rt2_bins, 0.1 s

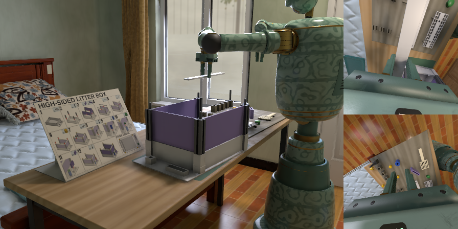R 481 -234 1134, 0 0 -100, -100 0 0, 24. L 434 314 1076, 1 0 -100, -98 -19 -1, 29. Base. Camera -746 1544 1265, 75 -62 -23, -64 -77 0

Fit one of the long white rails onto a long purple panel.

0 128 128 128 128 128 128 199 123 144 130 128 128 127 255 128 128 128
